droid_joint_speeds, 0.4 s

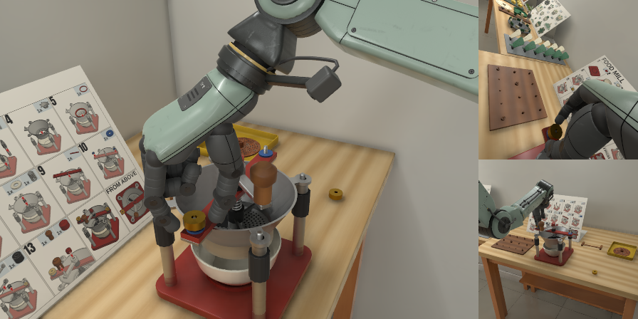R joints -7 23 80 26 -77 -47, 671 171 185, 1 -1 -100, 60 80 0, 18, tips 20 31 148, 20 83 150, 8 53 89, -13 48 79. Torso joints 840. Base. Camera 387 444 482, 54 -68 -50, -79 -61 -2

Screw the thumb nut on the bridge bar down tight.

[0.08, 0.47, -0.79, 0.39, -0.52, -1.42, 0.85, 0.000, 0.000, 0.000, 0.000, 0.000, 0.000, 0.000, 0.000, 0.000, 0.000, 0.000, 0.000, 0.000, 0.000, 0.000, 0.000]
